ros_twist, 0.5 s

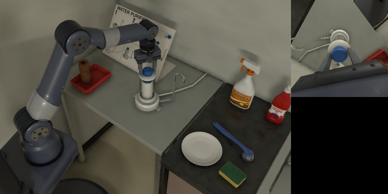R 542 -264 217, 1 0 -100, -70 71 -1, 55. Camera -407 -650 1109, 64 27 -72, 39 -92 1

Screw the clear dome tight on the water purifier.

twist: {linear: {x: 0.001, y: 0.000, z: -0.001}, angular: {x: -0.02, y: 0.01, z: 0.46}}
gripper: {position: 0.012}
